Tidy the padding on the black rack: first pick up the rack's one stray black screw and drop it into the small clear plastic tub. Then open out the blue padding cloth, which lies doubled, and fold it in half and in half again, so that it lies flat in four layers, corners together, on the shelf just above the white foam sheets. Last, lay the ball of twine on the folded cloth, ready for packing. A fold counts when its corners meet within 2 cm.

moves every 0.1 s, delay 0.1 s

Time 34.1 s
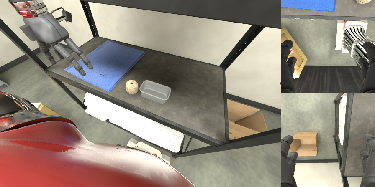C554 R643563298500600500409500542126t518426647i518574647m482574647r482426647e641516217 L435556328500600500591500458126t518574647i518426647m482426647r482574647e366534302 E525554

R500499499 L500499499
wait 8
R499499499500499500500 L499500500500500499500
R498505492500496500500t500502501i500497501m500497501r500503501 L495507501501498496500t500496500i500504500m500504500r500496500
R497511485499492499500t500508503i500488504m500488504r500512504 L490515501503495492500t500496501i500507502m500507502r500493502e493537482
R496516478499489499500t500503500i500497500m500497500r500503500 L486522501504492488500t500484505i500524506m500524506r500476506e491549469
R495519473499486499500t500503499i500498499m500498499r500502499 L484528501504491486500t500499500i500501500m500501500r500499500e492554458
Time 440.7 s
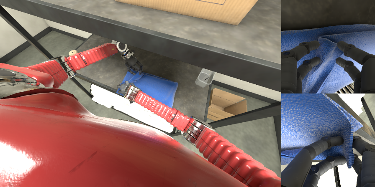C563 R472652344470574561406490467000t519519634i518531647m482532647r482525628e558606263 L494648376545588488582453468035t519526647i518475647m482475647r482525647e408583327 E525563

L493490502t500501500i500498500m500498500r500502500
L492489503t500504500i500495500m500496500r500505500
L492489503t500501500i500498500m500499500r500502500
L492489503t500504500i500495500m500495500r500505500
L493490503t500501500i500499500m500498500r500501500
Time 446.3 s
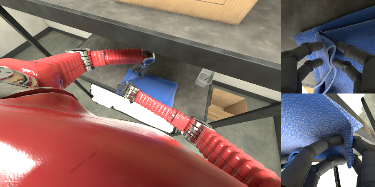C563 R472652344470574561406489467000t519519634i518531647m482532647r482525628e557606263 L494648373475594523573534441008t519515642i518491640m482490640r482510640e431580337 E525563

L498491502499500499500t500502502i500496503m500497503r500503502
L498491503t500506504i500489506m500491505r500508505
L498491504499500498500t500511504i500483506m500484505r500515505
L499493503498500498500t500507503i500488504m500488504r500511504
L499494502497500498500
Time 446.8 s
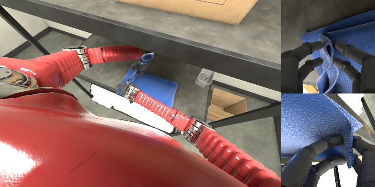C563 R472652344470574561406490467000t519519634i518531647m482532647r482525628e558606263 L493645374477595521574531440030t519524646i518478646m482478646r482522646e429578338 E525563

L499495502497500497500t500499501i500500501m500501501r500500501
L500496502497500496500t500498500i500503500m500503500r500497500
L500498501497500496500t500492497i500513496m500513496r500487496
L500499500497500497500t500497500i500502500m500502500r500498500
L500499499497500497500t500497499i500504499m500504499r500496499
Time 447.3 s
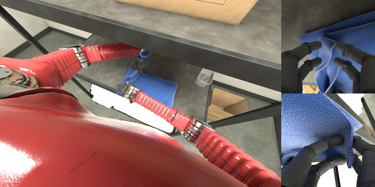C563 R472652344470574561406490467000t519519634i518531647m482532647r482525628e558606263 L494644375483597516576523439019t519519645i518484645m482484645r482516645e427577338 E525563

L500499499497500496500t500489497i500514495m500515495r500485495
L500499499497500496500t500500501i500501501m500500501r500499501
L501499498498500498500t500499502i500501502m500501502r500499502
Lt500501503i500497504m500497504r500503504
L502500498t500497500i500501501m500502501r500499501
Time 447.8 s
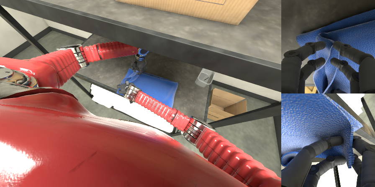C563 R472652344470574561406490467000t519519634i518531647m482532647r482525628e558606263 L494644375487598512577517438014t519516647i518486646m482486646r482514646e426577338 E525563

L501500498t500495500i500504500m500504500r500496500
Lt500494500i500505500m500505500r500495500
Li500505500m500505500r500495500
Lt500495500i500505500m500505500r500495500
Lt500495500i500505500m500505500r500495500
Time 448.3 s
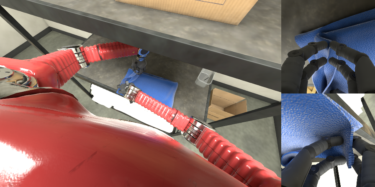C563 R472652344470574561406490467000t519519634i518531647m482532647r482525628e558606263 L495644374487598512577518438000t519509647i518492647m482492647r482508647e426578338 E525563

Lt500492496i500511495m500511495r500489495
Lt500482490i500526485m500526485r500474485
Lt500478487i500531480m500531480r500469480
Lt500485493i500521489m500522489r500478489
Lt500493497i500510495m500511495r500489495
Lt500499499i500503498m500503498r500496498
Li500503499m500503498r500497498
hold
Lt500498499i500503499m500504498
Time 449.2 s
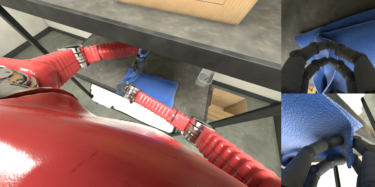C563 R472652344470574561406490467000t519519634i518531647m482532647r482525628e558606263 L494644374487598512577518438000t519507646i518494646m482494646r482506646e426578338 E525563

L502498498501499500500t500500499i500501499m500501499r500499499
L504498496501498501500t500503500i500497500m500498500r500502500e504505498
L504498495501498501500t500508500i500492500m500492500r500508500
L504498495501498502500t500504501i500494501m500495501r500506501
L504498496502498502500t500505501i500493501m500493501r500507501
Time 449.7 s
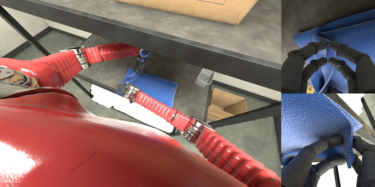C563 R472652344470574561406490467000t519519634i518531647m482532647r482525628e558606263 L496644373485598513578520441008t519513646i518489646m482488646r482511646e428579338 E525563

L504498496502498501500t500503500r500504500
L504498495501498501500t500506500i500494500m500494500r500506500
L503498495501498501500t500501500i500499500m500498500r500502500
L503498496502498501500t500503500i500496500m500496500r500504500
L504499496502498501500i500498500m500498500r500502500
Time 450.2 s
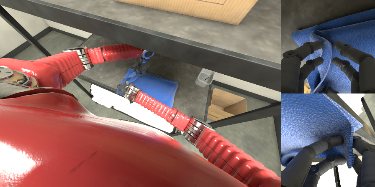C563 R472652344470574561406490467000t519519634i518531647m482532647r482525628e558606263 L498643371483597515580523444017t519517647i518483647m482483647r482517647e430580338 E525563

L503501496501499502500t500505500i500495500m500495500r500505500
L502502497501499502500t500501500i500499500m500499500r500501500
L501502498501498502500t500503500i500496500m500496500r500503500
L500503497501498502500t500501500i500499500m500499500r500501500
L501504497502499502500t500505500i500495500m500495500r500505500
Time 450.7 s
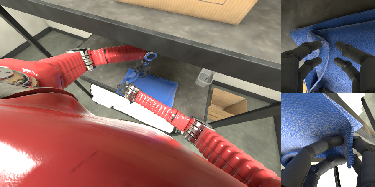C563 R472652344470574561406490467000t519519634i518531647m482532647r482525628e558606263 L499645370479596517580527447026t519521647i518479647m482479647r482521647e433581337 E525563

L501504497502499502500t500501500i500499500m500499500r500501500
L500504498501499502500t500504500i500496500m500496500r500504500
L498505499501499501500t500501500i500499500m500499500r500501500
L496506499501498501500t500505500i500495500m500496500r500505500
L495506500t500501500i500499500m500499500r500501500
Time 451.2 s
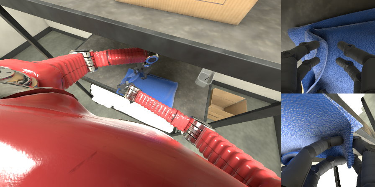C563 R472652344470574561406490467000t519519634i518531647m482532647r482525628e558606263 L499648369475595518581531450034t519525647i518475647m482475647r482525647e435582337 E525563

L495506501500498500500t500504500i500496500m500496500r500504500
L494505501500498500500t500501500i500499500m500499500r500501500
L491503502500498500500t500504500i500495500m500495500r500505500
L489502504500498500500t500506500i500493500m500493500r500507500
L488500505t500510500i500490500m500490500r500510500
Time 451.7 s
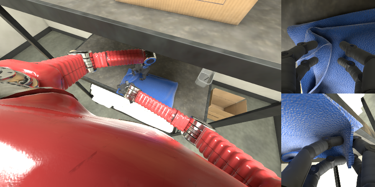C563 R472652344470574561406490467000t519519634i518531647m482532647r482525628e558606263 L495651370474595517582531453044t519530647i518470647m482470647r482530647e432583336 E525563

L488499505500499499500t499500500i500500499m500500499r500500499
L488499505500499499500t500501500i500499500m500499500r500501500
L488499505500498499500t500502500i500497500m500497500r500503500
L487499505t500507500i500493500m500492500r500507500
L487498505500499500500t500501500i500499500m500499500r500501500
